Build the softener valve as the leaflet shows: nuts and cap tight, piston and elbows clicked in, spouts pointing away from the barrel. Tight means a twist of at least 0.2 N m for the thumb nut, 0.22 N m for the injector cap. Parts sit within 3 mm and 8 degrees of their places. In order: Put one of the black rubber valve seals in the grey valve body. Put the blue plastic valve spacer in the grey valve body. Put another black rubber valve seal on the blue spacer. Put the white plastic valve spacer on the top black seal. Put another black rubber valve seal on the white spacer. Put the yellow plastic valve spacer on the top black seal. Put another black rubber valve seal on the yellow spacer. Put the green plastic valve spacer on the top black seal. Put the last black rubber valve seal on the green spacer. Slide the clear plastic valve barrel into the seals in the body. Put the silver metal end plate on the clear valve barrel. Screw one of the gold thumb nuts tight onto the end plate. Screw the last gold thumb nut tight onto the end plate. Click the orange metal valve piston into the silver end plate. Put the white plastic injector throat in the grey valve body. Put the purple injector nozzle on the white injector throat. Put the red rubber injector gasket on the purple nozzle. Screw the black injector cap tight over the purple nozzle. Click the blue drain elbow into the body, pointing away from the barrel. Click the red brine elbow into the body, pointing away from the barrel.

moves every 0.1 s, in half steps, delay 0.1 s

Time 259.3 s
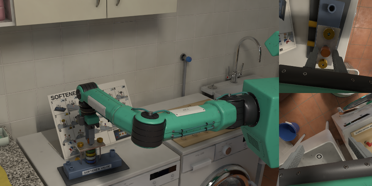C521 R705661691500600500403500475110e785637657 L451675574500600500546500411034e509622500

L547444543500500500496
L566454561e485506519
L577470570e480508528
L578482574e477512531
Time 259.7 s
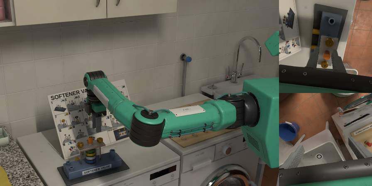C521 R705661691500600500403500475110e785637657 L460665583500600500546500411030e507622502

L578490574
L578496574
L581500574
L580504576
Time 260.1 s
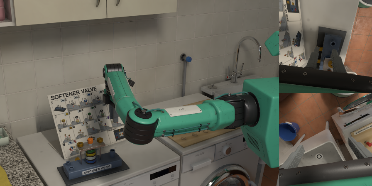C521 R705661691500600500403500475110e785637657 L477663599500600500546500411030e502624510

L578506574500500500500
L580508576
L580508576
L578510574
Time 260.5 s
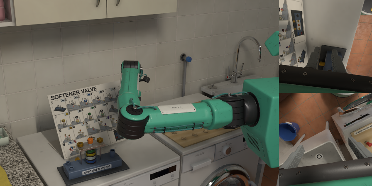C521 R705661691500600500403500475110e785637657 L494664616499600500546500411030e495627524

L578512574
L578514574
L577514573
L578516574e491524611
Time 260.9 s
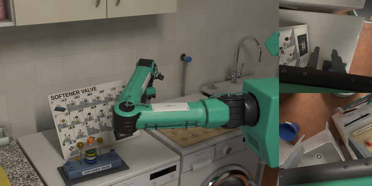C521 R705661691500600500403500475110e785637657 L509667631500600500546500411030e490633544

L578516574
L577518576
L577520573
L575520572
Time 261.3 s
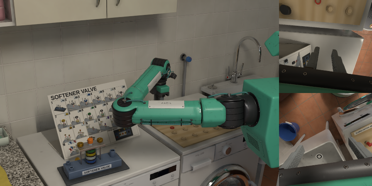C521 R705661691500600500403500475110e785637657 L526671648500600500546500411030e489638568

L577522573
L576522574
L577524573e536516600
L575526572
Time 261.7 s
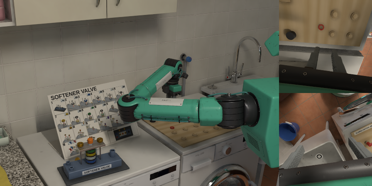C521 R705661691500600500403500475110e785637657 L543676664500600500546500411030e494644591

L574524573
L574526573
L575528572
L575530572
